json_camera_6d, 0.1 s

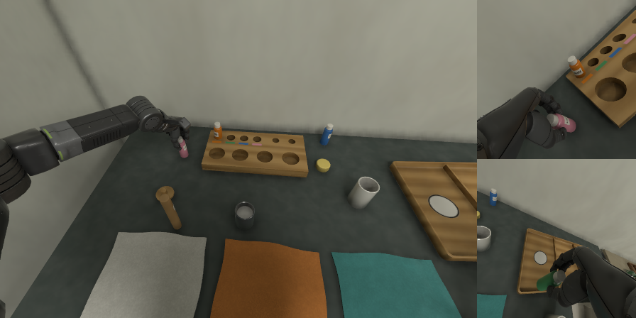R 546 102 386, 0 67 75, 48 -65 58, 22, tips 15 28 124, 24 65 125, 6 63 125, -10 43 56, -22 42 51. L -201 -56 764, 1 67 74, -25 72 -65, 22, tips 15 -26 124, 24 -62 126, 6 -64 126, -10 -41 60, -21 -40 55. Base. Head 6 46. Camera 590, 0 -67 -74
{"right": {"position": [0.546, 0.102, 0.386], "rotation": [-0.875, -0.360, 0.323, 0.484, -0.653, 0.583], "gripper": 0.022, "thumb": [0.015, 0.028, 0.124], "index": [0.024, 0.065, 0.125], "middle": [0.006, 0.063, 0.125], "ring": [-0.010, 0.043, 0.056], "little": [-0.022, 0.042, 0.051]}, "left": {"position": [-0.201, -0.056, 0.764], "rotation": [0.969, 0.179, -0.171, -0.247, 0.717, -0.651], "gripper": 0.022, "thumb": [0.015, -0.026, 0.124], "index": [0.024, -0.062, 0.126], "middle": [0.006, -0.064, 0.126], "ring": [-0.010, -0.041, 0.060], "little": [-0.021, -0.040, 0.055]}, "base": [0.000, 0.000, 0.000], "head": [0.098, 0.800]}

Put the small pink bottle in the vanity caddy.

{"right": {"position": [0.546, 0.102, 0.385], "rotation": [-0.875, -0.360, 0.323, 0.484, -0.652, 0.584], "gripper": 0.007, "thumb": [0.018, 0.048, 0.118], "index": [0.022, 0.053, 0.121], "middle": [0.006, 0.055, 0.122], "ring": [-0.011, 0.043, 0.056], "little": [-0.021, 0.041, 0.051]}, "left": {"position": [-0.201, -0.057, 0.763], "rotation": [0.969, 0.179, -0.171, -0.247, 0.717, -0.651], "gripper": 0.007, "thumb": [0.016, -0.043, 0.120], "index": [0.022, -0.054, 0.123], "middle": [0.006, -0.054, 0.122], "ring": [-0.010, -0.041, 0.058], "little": [-0.021, -0.040, 0.053]}, "base": [0.000, 0.000, 0.000], "head": [0.097, 0.800]}
